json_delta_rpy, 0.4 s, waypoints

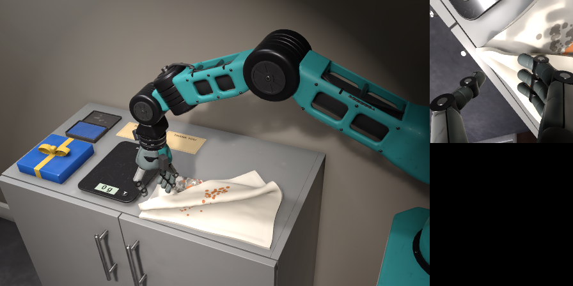R 669 14 874, 8 8 -99, -48 -87 -10, 36, tips 0 -26 122, 19 25 123, 0 25 123, -19 25 123. Camera 139 711 1622, 37 -72 -59, -90 -42 -6

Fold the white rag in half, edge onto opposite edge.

{"arm": {"position": {"x": -98.9, "y": -114.9, "z": 18.1}, "rotation": {"roll": -3.0, "pitch": 2.8, "yaw": 20.3}, "thumb": {"thumb_x": 0.0, "thumb_y": -0.1, "thumb_z": -0.1}, "index": {"index_x": 0.0, "index_y": 0.1, "index_z": -0.1}, "middle": {"middle_x": 0.0, "middle_y": 0.1, "middle_z": 0.0}, "ring": {"ring_x": 0.0, "ring_y": -0.1, "ring_z": 0.2}}}
